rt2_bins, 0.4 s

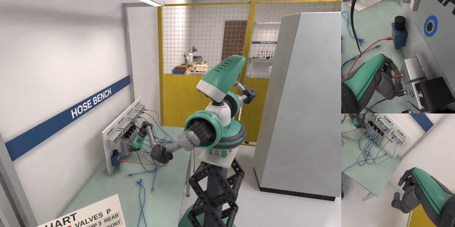R 288 -482 384, 0 0 -100, 91 42 0, 11, tips 17 29 107, 18 65 108, 7 44 74, -10 41 66, -22 39 59. L 588 163 78, 62 1 -79, 36 -89 28, 0, tips 15 -36 106, 18 -57 109, 6 -45 63, -10 -43 56, -22 -42 51. Base. Camera -275 1049 886, 46 -79 -40, -87 -50 -1

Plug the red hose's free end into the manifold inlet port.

0 128 128 128 128 128 128 228 128 128 128 128 128 128 128 128 128 128 128 128 128 128 128 128 128 128 128 128 128 223 126 149 137 125 107 136 128 129 136 128 130 133 129 130 134 128 128 128
